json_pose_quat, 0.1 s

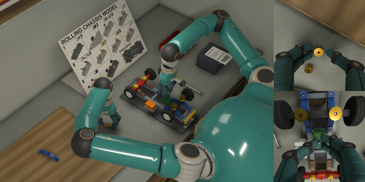R 390 -52 110, 0 1 -100, -8 100 0, 4, tips 0 -11 145, 12 10 147, -12 10 146. L 516 184 21, 0 0 -100, 90 43 0, 30, tips 0 24 145, 12 -23 147, -12 -23 147. Base. Camera -257 808 1315, 46 -49 -74, -73 -68 -1
{"right": {"position": [0.390, -0.052, 0.110], "rotation": [0.003, -0.041, 0.999, 0.002], "gripper": 0.004, "thumb": [0.000, -0.011, 0.145], "index": [0.012, 0.010, 0.147], "middle": [-0.012, 0.010, 0.146]}, "left": {"position": [0.516, 0.184, 0.021], "rotation": [0.000, -0.532, -0.847, -0.001], "gripper": 0.030, "thumb": [0.000, 0.024, 0.145], "index": [0.012, -0.023, 0.147], "middle": [-0.012, -0.023, 0.147]}, "base": [0.000, 0.000, 0.000]}

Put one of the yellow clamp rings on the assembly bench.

{"right": {"position": [0.390, -0.054, 0.098], "rotation": [0.000, -0.041, 0.999, 0.001], "gripper": 0.012, "thumb": [0.000, -0.017, 0.148], "index": [0.012, 0.016, 0.150], "middle": [-0.012, 0.011, 0.147]}, "left": {"position": [0.517, 0.183, 0.025], "rotation": [0.001, -0.532, -0.847, -0.001], "gripper": 0.029, "thumb": [0.000, 0.023, 0.146]}}
